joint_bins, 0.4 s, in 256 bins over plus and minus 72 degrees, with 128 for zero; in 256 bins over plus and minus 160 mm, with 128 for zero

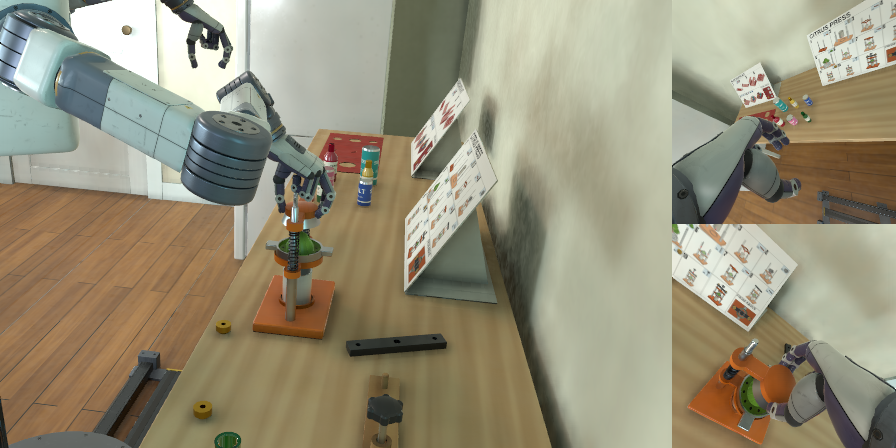R joints 65 55 -77 128 38 -99 99, 484 -236 214, 1 1 -100, 85 -52 0, 52, tips 15 13 124, 24 80 125, 6 79 125, -10 42 56, -22 41 51. L joints 102 81 -84 127 75 -78 47, 471 328 383, 0 0 -100, -100 0 0, 52, tips 15 -13 124, 24 -80 125, 7 -80 125, -10 -40 66, -21 -39 60. Torso joints 762. Base. Camera 34 -1243 636, 43 82 -38, 90 -44 7

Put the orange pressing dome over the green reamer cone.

128 128 128 128 128 128 128 97 127 115 133 128 136 130 128 136 130 128 128 128 128 128 128 128 128 128 128 128 128 128 140 128 128 128 128 128 128 128 128 128 128 128 128 128 128 128 128 128 128 128
